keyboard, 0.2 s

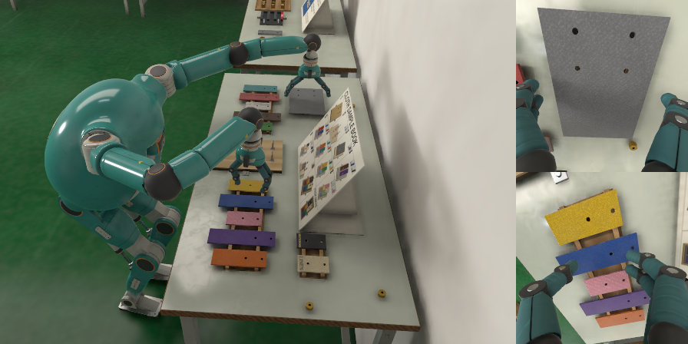R -14 883 1004, 0 100 0, 95 0 -31, 68, tips 0 -43 145, 12 42 146, -12 42 147. L 221 927 1635, 0 100 0, 100 0 -6, 126, tips 0 91 135, 12 -90 136, -12 -90 136. Base. Camera 1813, 1 64 77, 100 -1 0

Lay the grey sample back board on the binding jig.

R> a1 f2 s17 e8 x2 thumb 0 1 0
